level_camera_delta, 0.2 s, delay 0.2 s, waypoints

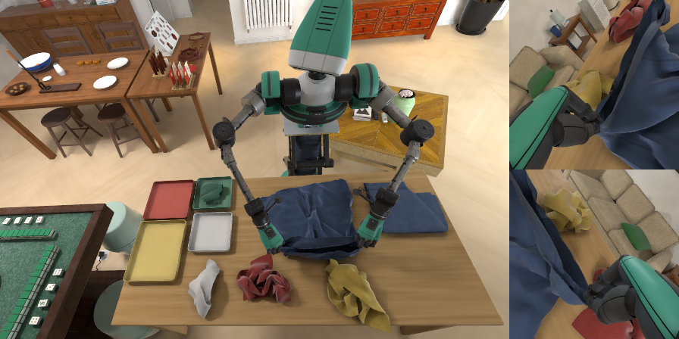R -2 1012 373, 3 100 -5, 56 -6 -83, 0, tips 15 44 121, 22 48 125, 3 45 124, -13 47 122, -28 49 109. L 337 1013 393, -3 100 -4, 58 5 81, 0, tips 13 -50 123, 22 -55 127, 3 -59 124, -12 -50 118, -26 -53 107. Base. Camera 1108, -7 79 61, 100 9 0

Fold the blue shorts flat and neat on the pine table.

R495502502500500500500t504524487i497481491m502493496r500500500 L500500500500500500500t507470482i497524489m501511495r500500500l500500500 B500500500
